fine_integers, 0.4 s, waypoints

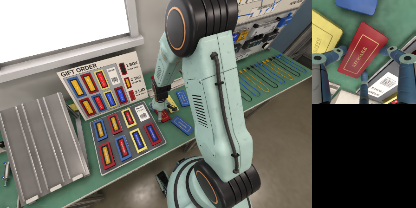R 373 -28 834, 0 0 -100, -4 100 0, 78, tips 0 -49 146, 40 24 146, -39 23 146. Base. Head -28 56. Camera 35 177 1516, 49 -26 -83, -47 -88 0
37254,-2816,83441,-557,31394,19,7779,0,-4870,14642,3957,2362,14605,-3946,2345,14616,0,0,0,-4898,9766

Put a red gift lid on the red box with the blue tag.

37261,-2834,83405,-554,31384,-8,4886,0,-3118,14398,2810,1159,14397,-2813,1180,14375,1,-1,0,-4895,9766
